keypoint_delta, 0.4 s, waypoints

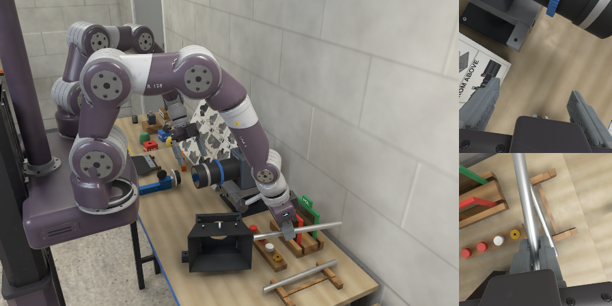R 157 641 776, 31 94 11, 26 3 -97, 14. L -131 674 1235, 31 89 -33, -73 0 -68, 94. Base. Camera 823, 0 47 88, 100 -1 0

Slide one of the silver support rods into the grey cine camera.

R379470595477509482475507496 L500500500499500501499500501 B500500500
